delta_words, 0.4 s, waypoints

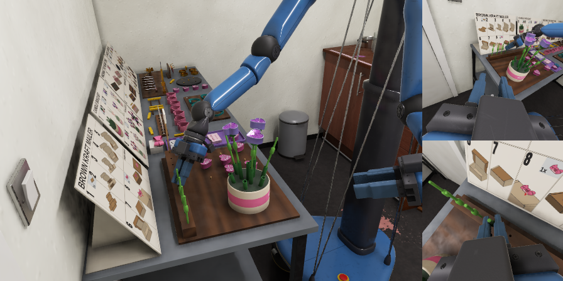R -134 563 790, -37 75 -55, -82 1 57, 11. L 277 403 517, -88 34 33, 35 0 94, 30. Base. Camera 660, -3 48 88, 100 6 0

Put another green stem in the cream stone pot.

R right 1 up 16 close 3 L right 0 B500500500
